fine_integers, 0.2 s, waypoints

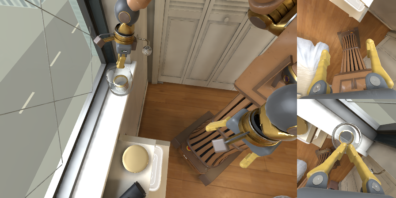R 498 -483 285, 22 -11 -97, -45 -89 0, 1. L 430 -28 330, 0 0 -100, 0 -100 0, 100. Camera 654 -81 724, -30 -40 -87, -81 59 0
49819,-48298,28487,29811,-7062,3728,120,42951,-2802,33047,-31394,-11,19,10000

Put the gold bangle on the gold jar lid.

51688,-49012,26020,29839,-6935,3824,560,43023,-2877,33139,-31395,-9,20,10000
